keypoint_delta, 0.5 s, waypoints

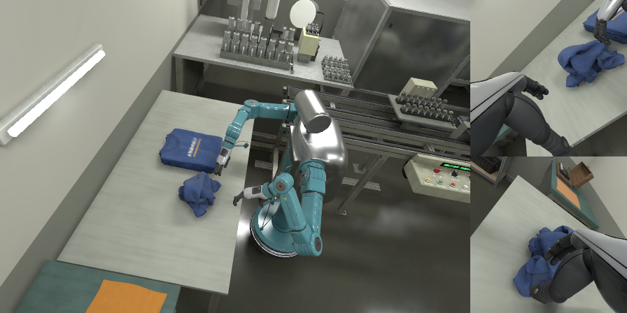R 66 1084 905, 0 100 0, -50 0 -87, 50, tips 15 14 124, 21 79 125, 4 80 125. L 186 976 632, 0 100 0, 100 0 -7, 96, tips 15 12 123, 21 -106 124, 4 -106 125. Base. Camera 1219, 9 73 68, 99 -13 0

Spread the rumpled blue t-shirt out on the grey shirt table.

R500512487496501507505501492t500500500i500500500m500500500
